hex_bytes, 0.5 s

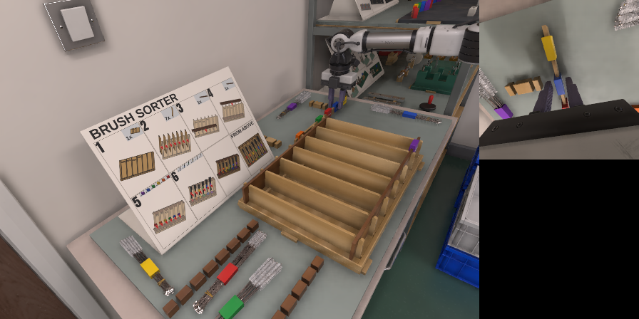R 314 466 962, 0 100 0, 75 0 -66, 26. Base. Camera 1308, -6 58 81, 99 10 0

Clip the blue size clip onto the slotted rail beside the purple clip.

7FB7FF823800800800FF8800800800
